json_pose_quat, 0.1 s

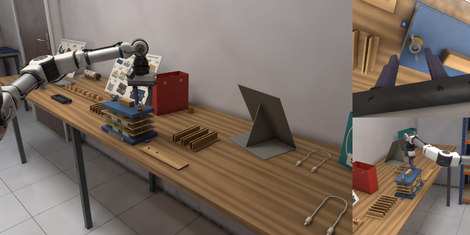R 821 -44 167, 1 -2 -100, -45 89 -2, 48. Base. Camera -11 -850 550, 74 56 -37, 60 -80 -1
{"arm": {"position": [0.821, -0.044, 0.167], "rotation": [0.001, -0.229, 0.973, -0.012], "gripper": 0.048}, "base": [0.000, 0.000, 0.000]}

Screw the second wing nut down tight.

{"arm": {"position": [0.845, -0.060, 0.171], "rotation": [0.001, -0.229, 0.973, -0.011]}}
